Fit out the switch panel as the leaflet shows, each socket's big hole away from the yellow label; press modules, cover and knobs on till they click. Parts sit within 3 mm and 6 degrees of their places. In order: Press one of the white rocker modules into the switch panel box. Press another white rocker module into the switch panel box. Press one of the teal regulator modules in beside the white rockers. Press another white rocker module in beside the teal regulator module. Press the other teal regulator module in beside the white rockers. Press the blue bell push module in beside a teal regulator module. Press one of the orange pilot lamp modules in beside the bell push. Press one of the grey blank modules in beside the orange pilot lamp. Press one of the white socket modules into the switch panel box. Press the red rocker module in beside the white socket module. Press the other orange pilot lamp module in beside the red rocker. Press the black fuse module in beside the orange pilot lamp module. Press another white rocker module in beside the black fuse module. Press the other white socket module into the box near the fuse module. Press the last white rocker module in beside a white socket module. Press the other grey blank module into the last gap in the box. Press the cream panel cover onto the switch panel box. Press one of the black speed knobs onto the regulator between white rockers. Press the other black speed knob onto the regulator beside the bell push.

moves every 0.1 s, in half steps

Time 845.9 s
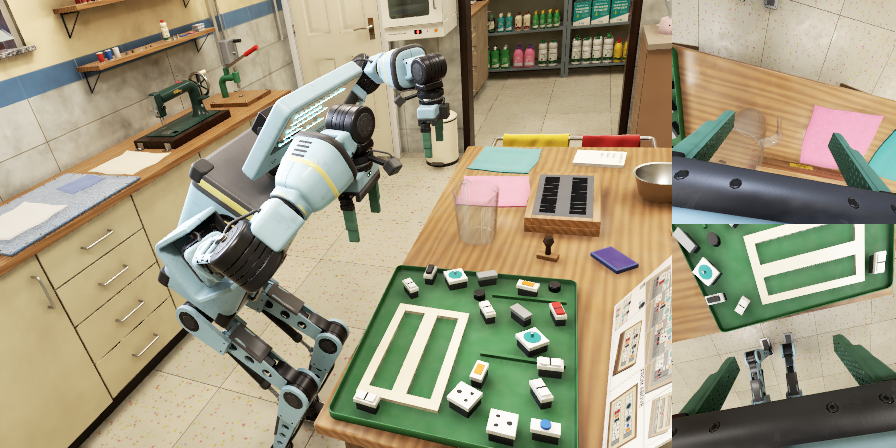C529 R495628474499600500459500409110e444608428 L547632578499600500541500591110e508589643

hold
R500494500 L500494500
R498482500e498486502 L498482500e490476498
R498468502e496468504 L498468500e484454495
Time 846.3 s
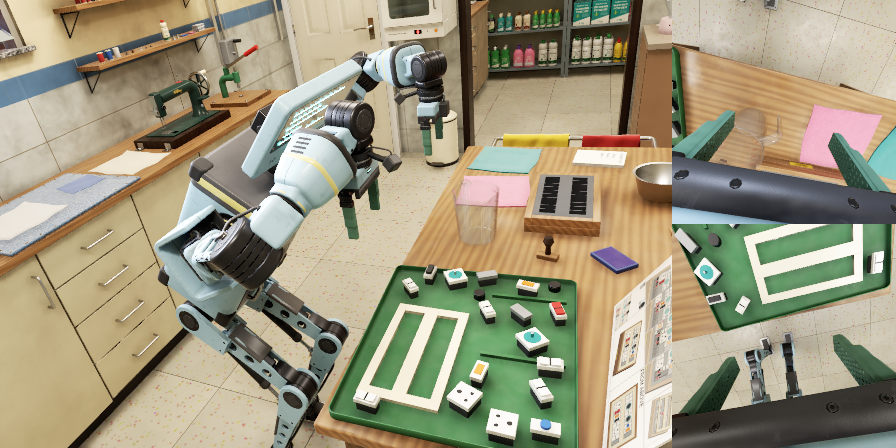C529 R494625474499600500459500409110e444607428 L547629578499600500541500591110e507587643

R498456502500500498500e494456506 L498454502500500498500e484444495
R500446500e496452508 L500446502e486444493
R500444500e498452510 L500446500e488446494
R500452500e496454508 L500452500e490450494
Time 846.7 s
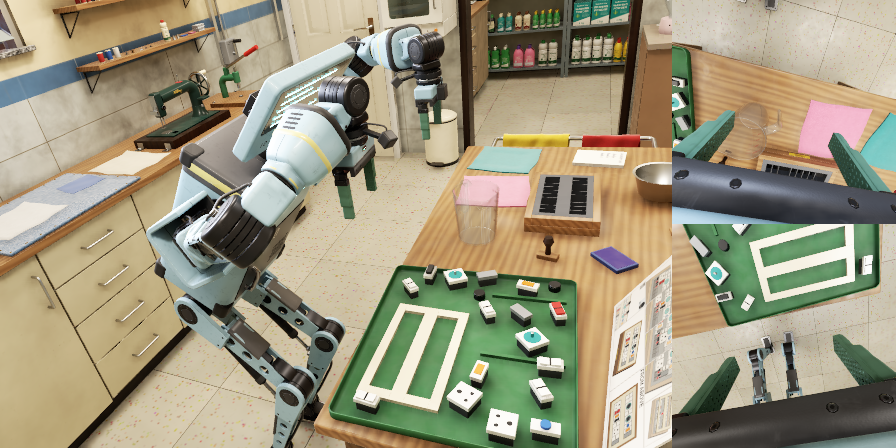C529 R494613475500600500459500409110e443597430 L547618579500600500541500591110e504575642

R500458500e496456506 L502458500e492454496
R500458500e496456506 L500458500e492454496
R500458500e496458506 L500458500e492456496
R500462500e496460504 L500462500e494458496
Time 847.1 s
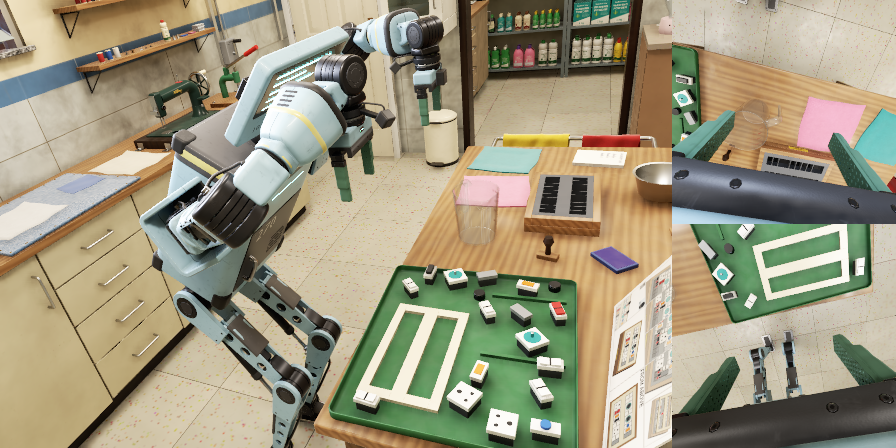C529 R494604475500600500459500409110e442587431 L547609579500600500541500591110e502565641

R502464498e498460504 L502464500e496458496
R502468498e496462502 L502466498e496458496
R502480500500500502500e496470500 L502480498e498466498
L500496500500500502500
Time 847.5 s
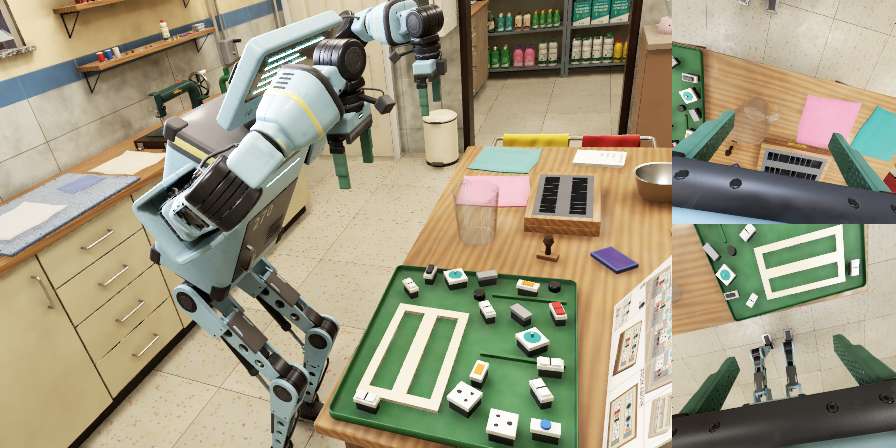C529 R494599474499600500459500409110e441580432 L547603578500600500541500591110e501557640

hold
hold
hold
R500498500
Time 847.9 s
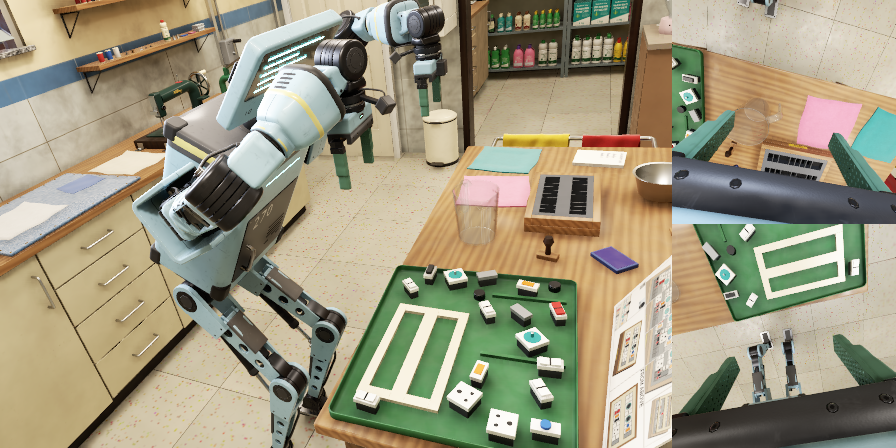C529 R495599474499600500459500409110e441579432 L547604579499600500541501591110e502557640

B502500499
R500500500 B510500494
L502500498 B523500486
B537500478
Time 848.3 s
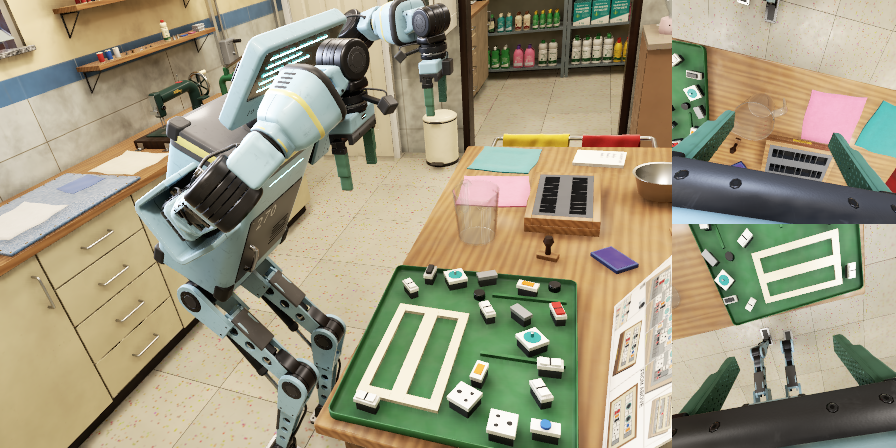C529 R497599470500600500456500410110e442579429 L552603573499600500544501590110e507557636

L510504494 B548500472
B557500467
B560500464
B560499464
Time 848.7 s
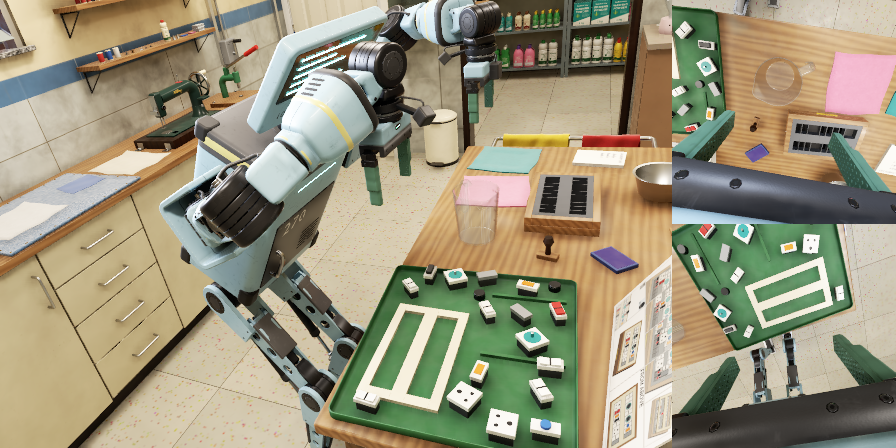C529 R511599450499600500447500415110e451579417 L576604547499600500552501585110e535557616

B556499467
B548500471
B537500478
B523500486
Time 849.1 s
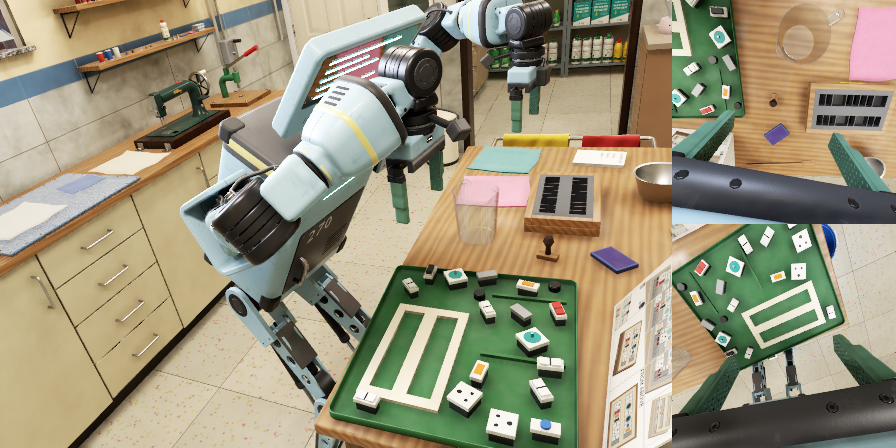C529 R520599434499600501441500419110e457579404 L593604525499600500559501581110e559557596

B510500494
hold
hold
hold
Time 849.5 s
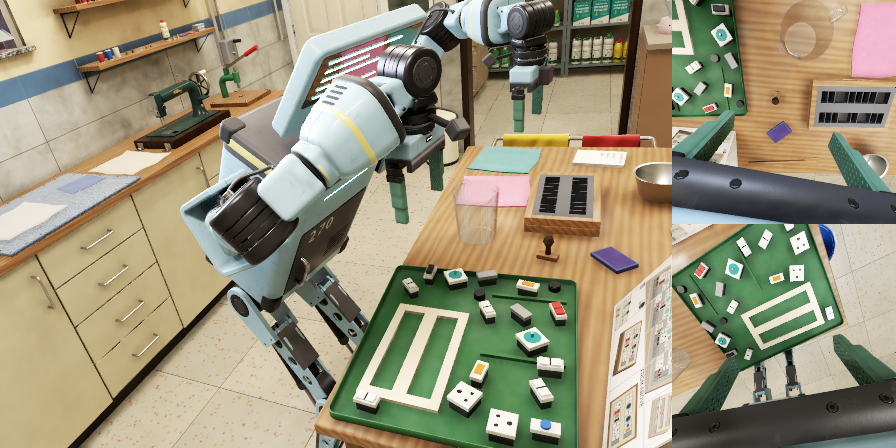C529 R519599433499600500440500420110e458579403 L592603524499600500559501580110e561557593

hold
hold
hold
hold
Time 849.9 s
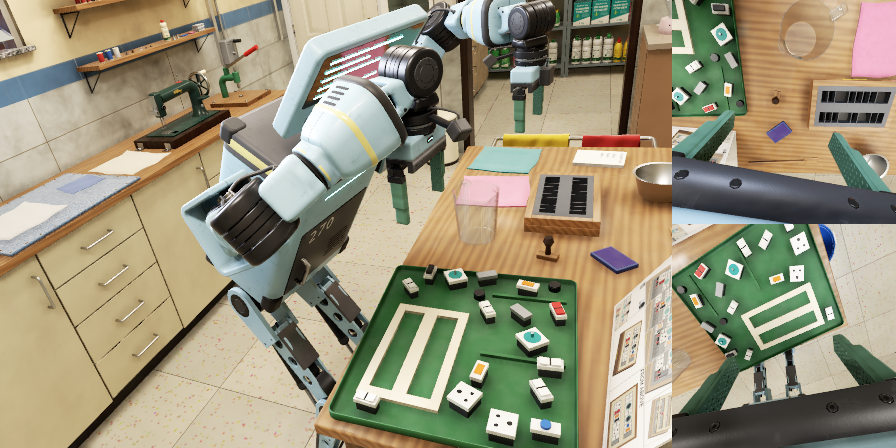C529 R519599433499600500440500420110e458579403 L593603524499600500559501580110e561557593

hold
L502500502
L502500504
L504498510498500498500
L507496518496500498500
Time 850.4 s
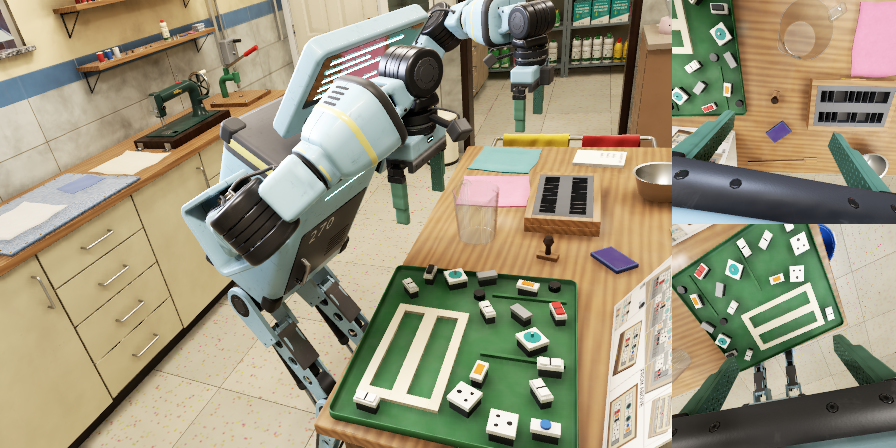C529 R519599433499600500440500420110e458579403 L593603525499600500559501580110e561557594

L509496524494500496500e491502526
L511498528494502496500e489502530
L511498532494502496500e491506536
L513498537492502496500e490510542
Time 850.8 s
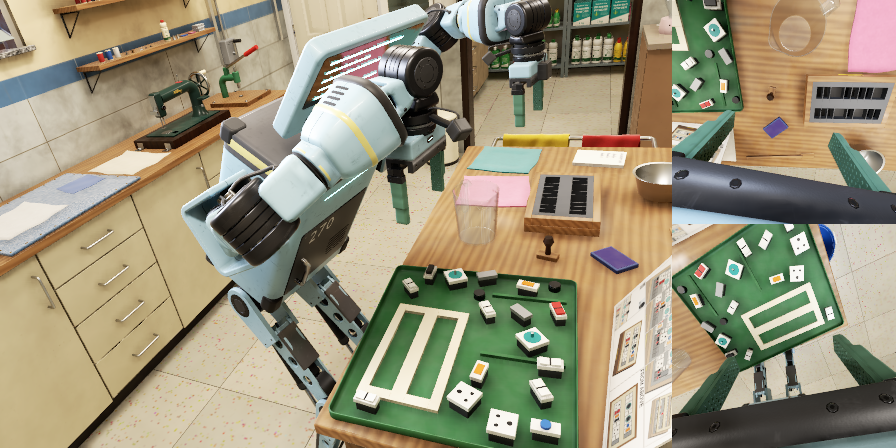C529 R519599433499600500440500420110e458579403 L595603531502600495560502580110e559558601

L514498541492504494500e488512546
L514502543490504494500e486518549
L512504545488504494500e486522555
L510508546488506494500e486528557
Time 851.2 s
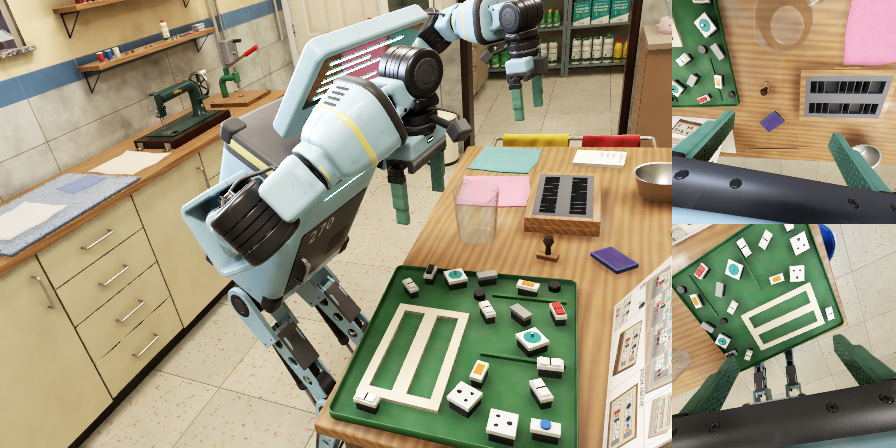C529 R519599433499600500440500420110e458579403 L598603540507599488562506578110e556562612

L508510544488508494500e486534557
L506518542486510493500e488542558
L505520536484512493500e488546558
L501524530484516491500e490552556
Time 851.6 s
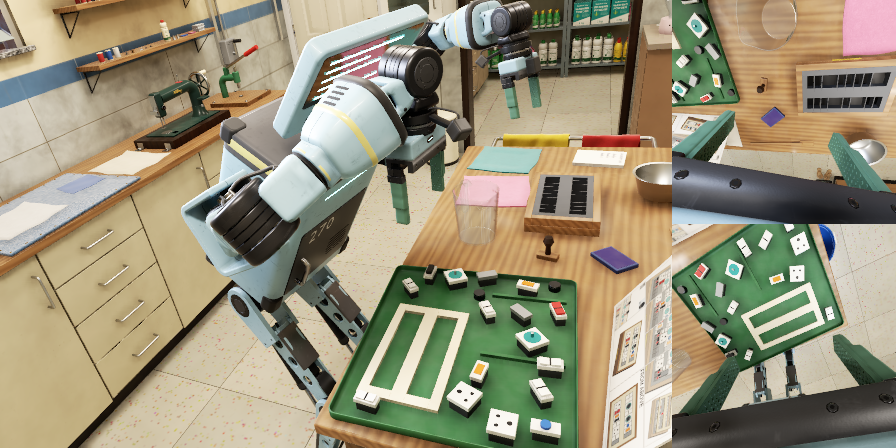C529 R519599433499600500440500420110e458579403 L600606549510597476569510572110e554571625

L499528522482518491500e492560552
L497530516482518491500e496566546
L496532508482520493500e500572540
L492532498480524493500e505574532
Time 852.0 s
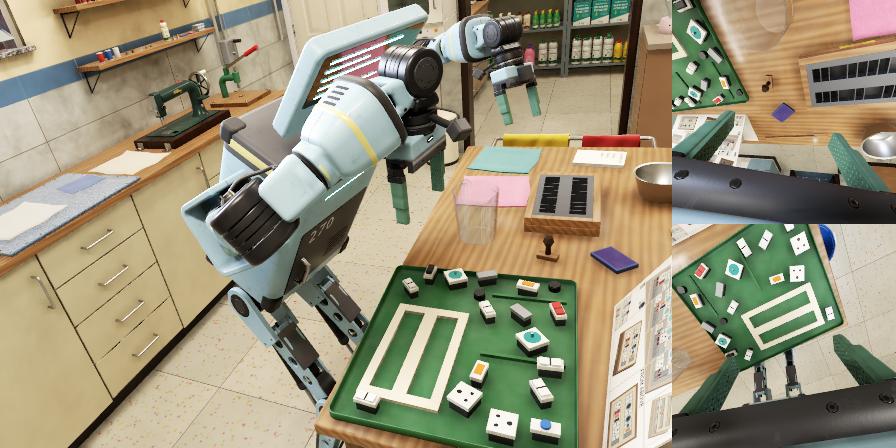C529 R519599433499600500440500420110e458579403 L599613552512592462579515560110e553585635

L492532490480526493500e509578524
L493532484480526495500e513578515
L493534478482528497500e520580505
L493532470482530497500e526578495
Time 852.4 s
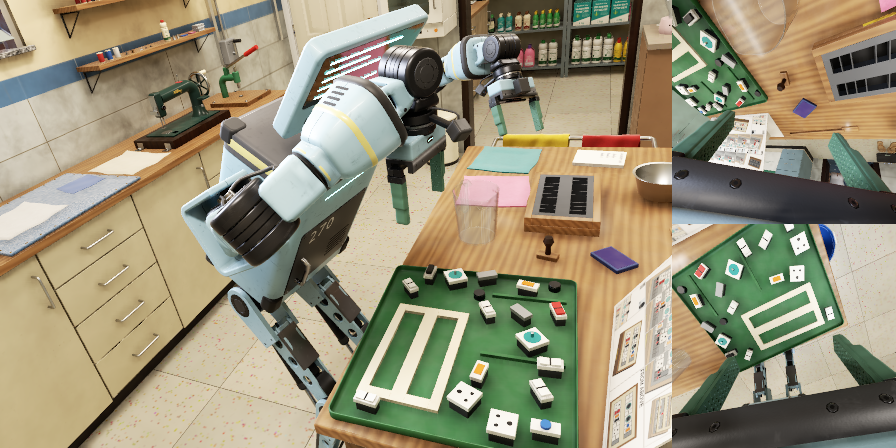C529 R519599433499600500440500420110e458579403 L598620549506584447590519540110e556602639

L491532464484530497500e533570485
L490530456486532499500e537568475
L488530449486536499500e539564466
L486524441488538498500e544554454
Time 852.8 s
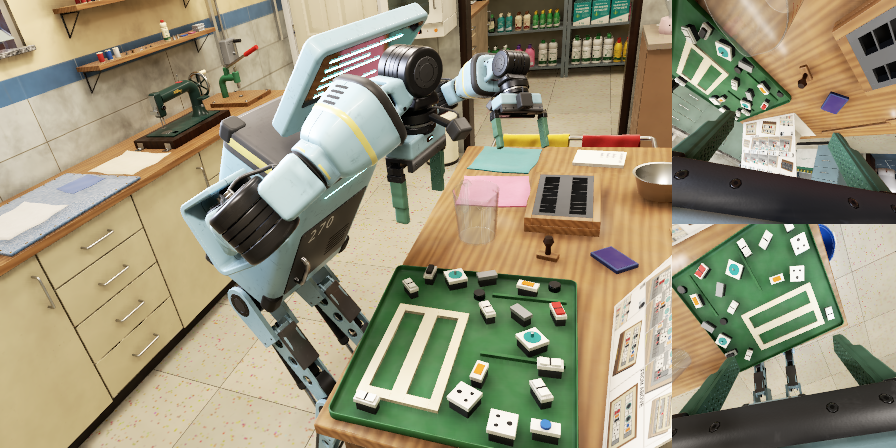C529 R519599433499600500440500420110e458579403 L596626540492578437597521514110e563617633

L479522433490540496500e546546446
L475514427490542494500e546534440
L469512425492544492500e547528432
L463508422494546488500e545514430
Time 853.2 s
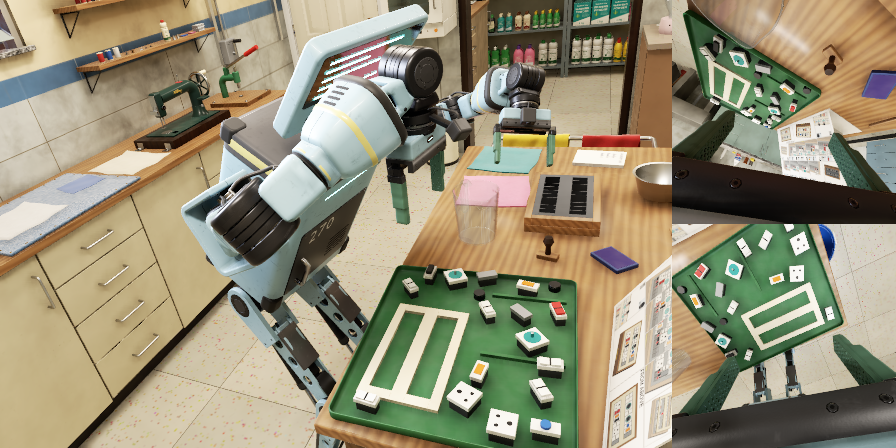C529 R519599433499600500440500420110e458579403 L590630525476574437597517482110e573625620

L461504422497546486500e543502426
L457500424499546484500e541492422
L455498428499546482500e537484419
L453496432501544480500e531476425
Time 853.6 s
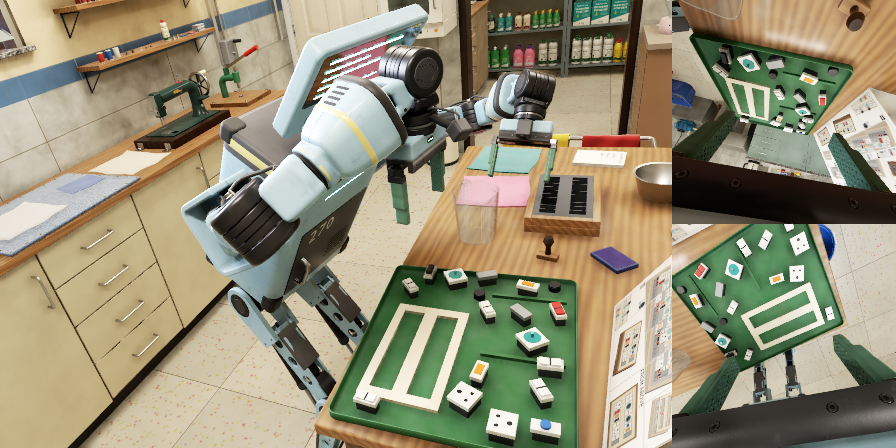C529 R519599433499600500440500420110e458579403 L581631508464577447586505449110e582624603

L452494438503544478500e527464423
L454494444505542476500e521458427
L456496450505540476500e517456427
L460496456507540476500e511450432
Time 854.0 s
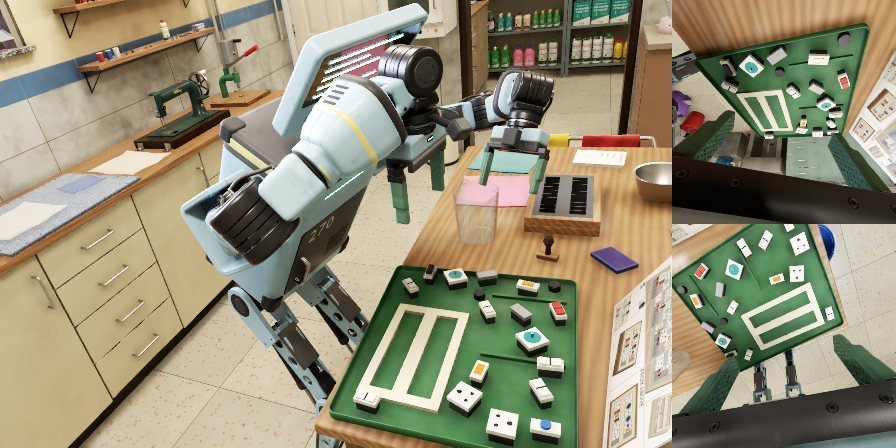C529 R519599433499600500440500420110e458579403 L572629496463584461565494425110e587615587

L463498463509536476500e505444434
L469494467509534474500e500442442
L473500473511532474500e498446444
L477498477511528476500e492446452
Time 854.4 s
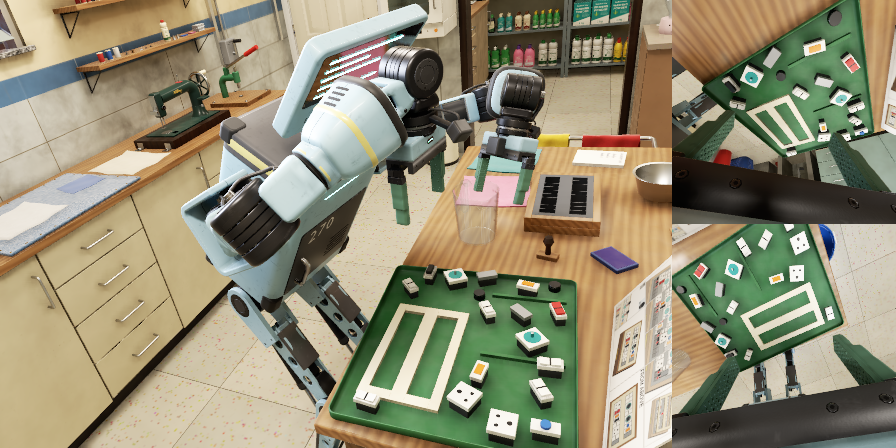C529 R519599433499600500440500420110e458579403 L565629489471593477542491410110e587604574

L481494481511526476500e488442453
L487500485511524478500e488452461
L490496488509520480500e485452467
L492496490509518480500e483454467
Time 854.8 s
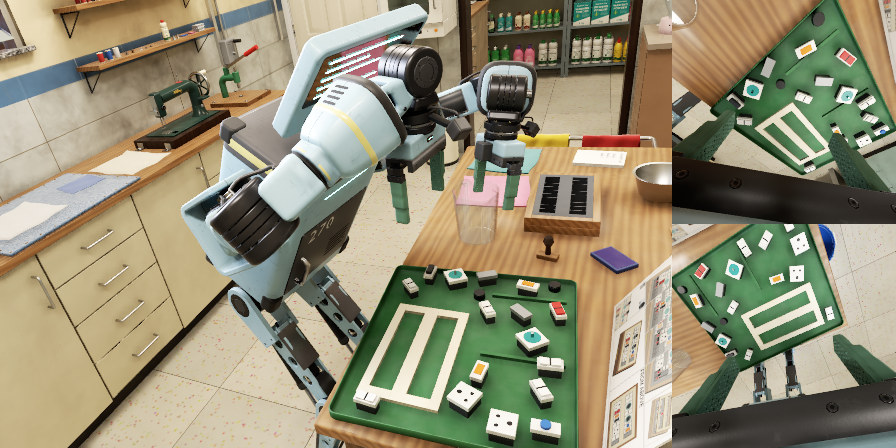C529 R519599433499600500440500420110e458579403 L561628485483598489524493403110e585593565

L494496494511516482500e483460471
L498496494509512484500e485466477
L500498496509510486500e487472481
L500496498506510488500
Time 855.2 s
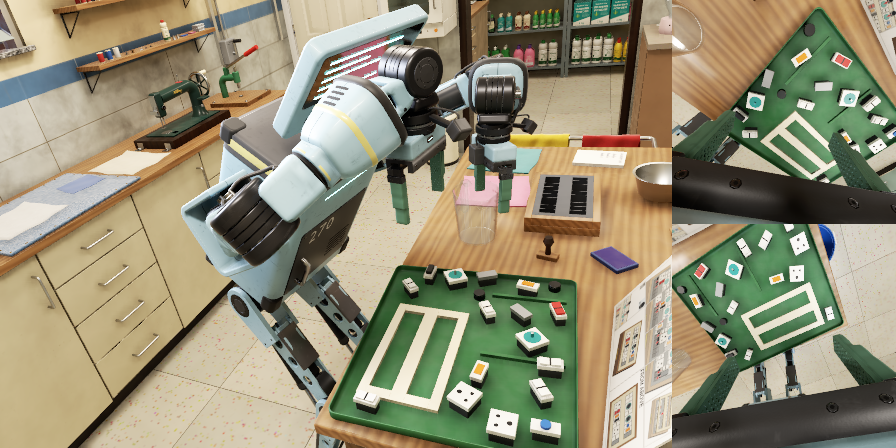C529 R519599433499600500440500420110e458579403 L561628484495600497513497401110e581585560

L500498498504508490500e488478488
L500498498504504494500
L500498500502502496500
hold
